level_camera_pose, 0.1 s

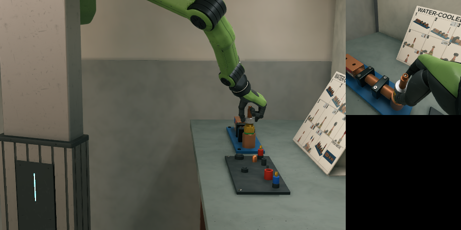R 272 444 1969, -10 92 37, 97 1 24, 19, tips 16 24 124, 15 71 125, 7 44 74, -10 41 65. Base. Camera 560, 0 22 98, 100 -1 0
R568611742490592537597501524019t500500500i500500500m500500500r500500500 B500500500

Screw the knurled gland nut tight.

R568611742505591542599500488003t501514497i502489497m500500497r500500497
